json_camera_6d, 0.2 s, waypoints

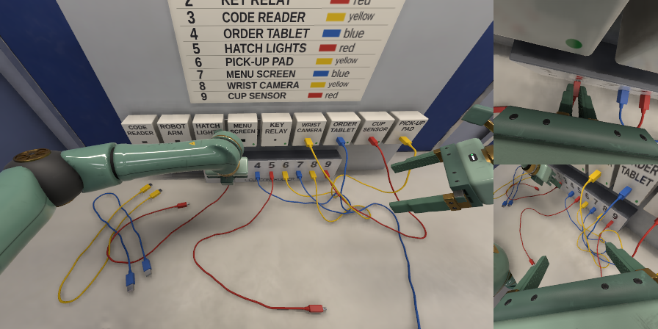R 307 42 370, -55 33 77, 51 -60 62, 108. L -56 38 592, -3 30 95, 100 -1 3, 11. Base. Head -3 44. Camera 499, 0 -72 -70
{"right": {"position": [0.307, 0.042, 0.370], "rotation": [-0.658, -0.735, -0.164, 0.510, -0.596, 0.621], "gripper": 0.108}, "left": {"position": [-0.056, 0.038, 0.592], "rotation": [-0.018, -0.953, 0.302, 0.999, -0.009, 0.033], "gripper": 0.011}, "base": [0.000, 0.000, 0.000], "head": [-0.053, 0.769]}

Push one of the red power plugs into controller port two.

{"right": {"position": [0.307, 0.041, 0.371], "rotation": [-0.654, -0.740, -0.157, 0.518, -0.590, 0.619], "gripper": 0.108}, "left": {"position": [-0.056, 0.034, 0.597], "rotation": [-0.018, -0.959, 0.284, 0.999, -0.009, 0.032], "gripper": 0.000}, "base": [0.000, 0.000, 0.000], "head": [-0.058, 0.762]}
